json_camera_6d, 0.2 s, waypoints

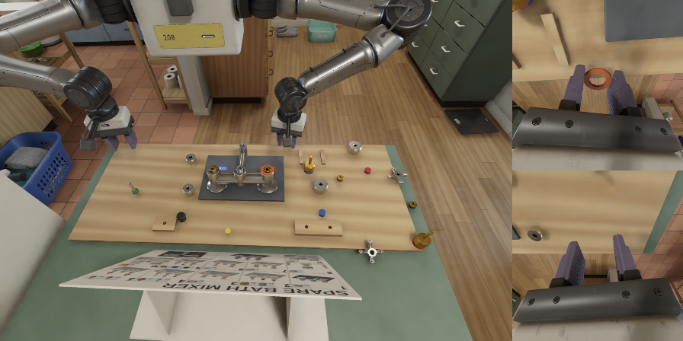R -369 -78 706, 5 62 78, -99 13 -4, 40. L 101 -97 822, 5 62 78, -95 -21 22, 34. Base. Camera 1485, -5 -62 -78
{"right": {"position": [-0.369, -0.078, 0.706], "rotation": [0.129, 0.774, -0.620, -0.991, 0.130, -0.043], "gripper": 0.040}, "left": {"position": [0.101, -0.097, 0.822], "rotation": [-0.302, 0.756, -0.581, -0.952, -0.209, 0.224], "gripper": 0.034}, "base": [0.000, 0.000, 0.000]}

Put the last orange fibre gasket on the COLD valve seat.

{"right": {"position": [-0.369, -0.078, 0.706], "rotation": [0.128, 0.774, -0.620, -0.991, 0.130, -0.043], "gripper": 0.040}, "left": {"position": [0.096, -0.100, 0.796], "rotation": [-0.302, 0.757, -0.580, -0.952, -0.209, 0.224], "gripper": 0.029}, "base": [0.000, 0.000, 0.000]}
